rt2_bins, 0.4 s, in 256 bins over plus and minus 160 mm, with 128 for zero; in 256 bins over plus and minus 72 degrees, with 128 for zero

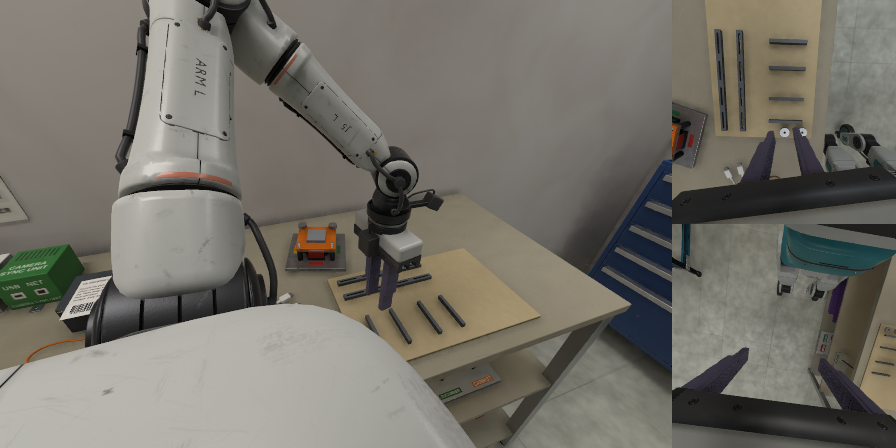R 369 -104 1206, 0 0 -100, 0 100 0, 128. L 312 423 974, 0 0 -100, 14 -99 0, 33. Base. Head 70 33. Camera 98 84 1394, 29 79 -54, 94 -34 0

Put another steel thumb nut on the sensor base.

0 128 128 128 128 128 128 0 128 128 128 128 128 128 189 104 128 128 128 128
